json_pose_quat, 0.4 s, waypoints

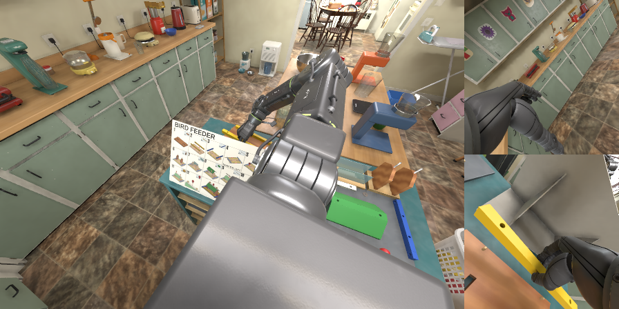R 301 -545 106, 22 -5 -97, 17 99 -1, 10, tips 13 26 104, 20 48 106, 5 50 104, -8 36 47, -18 35 42. L 531 171 313, 25 -6 -97, -93 25 -26, 81, tips 13 10 103, 18 -89 104, 3 -90 105, -11 -90 102, -24 -88 86. Base. Head -60 52. Camera 90 -66 676, 31 -53 -79, -87 -50 0
{"right": {"position": [0.301, -0.545, 0.106], "rotation": [0.115, 0.085, 0.990, -0.015], "gripper": 0.010, "thumb": [0.013, 0.026, 0.104], "index": [0.020, 0.048, 0.106], "middle": [0.005, 0.050, 0.104], "ring": [-0.008, 0.036, 0.047], "little": [-0.018, 0.035, 0.042]}, "left": {"position": [0.531, 0.171, 0.313], "rotation": [0.080, -0.603, 0.787, -0.103], "gripper": 0.081, "thumb": [0.013, 0.010, 0.103], "index": [0.018, -0.089, 0.104], "middle": [0.003, -0.090, 0.105], "ring": [-0.011, -0.090, 0.102], "little": [-0.024, -0.088, 0.086]}, "base": [0.000, 0.000, 0.000], "head": [-1.046, 0.907]}

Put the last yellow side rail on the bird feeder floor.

{"right": {"position": [0.309, -0.545, 0.071], "rotation": [0.117, 0.076, 0.990, -0.011], "gripper": 0.000, "thumb": [0.014, 0.039, 0.100], "index": [0.019, 0.042, 0.104], "middle": [0.005, 0.044, 0.101], "little": [-0.018, 0.034, 0.043]}, "left": {"position": [0.532, 0.171, 0.312]}, "head": [-1.044, 0.907]}
